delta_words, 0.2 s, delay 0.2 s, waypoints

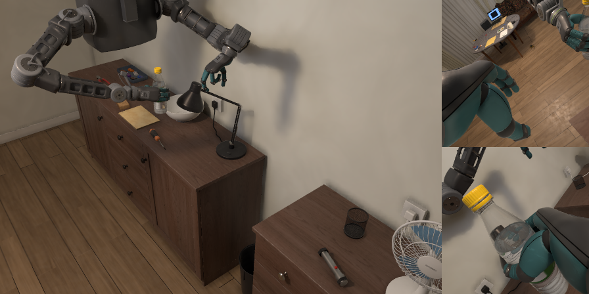R -276 858 1692, 37 34 86, 92 0 -39, 36, tips 15 21 123, 20 71 124, 5 74 124, -13 80 121. L -29 752 1519, 0 100 -1, 86 0 50, 62, tips 15 -8 124, 24 -85 125, 6 -85 125, -10 -40 66. Base. Camera 2107, 0 57 82, 100 0 0

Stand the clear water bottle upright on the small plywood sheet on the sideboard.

R left 1 up 1 near 1 cw 1 close 15t504536488i500480495m500490497r501491498 L near 1 tipaway 0 open 1t500500500i500500500m500499500r500500500 B394502500
